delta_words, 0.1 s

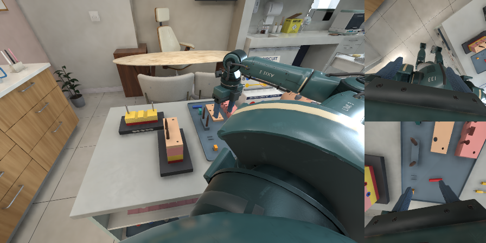R 172 359 491, -1 100 0, 86 0 52, 68. L -260 -16 -48, 0 100 0, 62 0 79, 110. Base. Head -52 40. Camera 1370, 0 64 77, 100 0 0

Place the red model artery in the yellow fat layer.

R right 25 down 12 near 5 cw 5 L up 1 B500500500
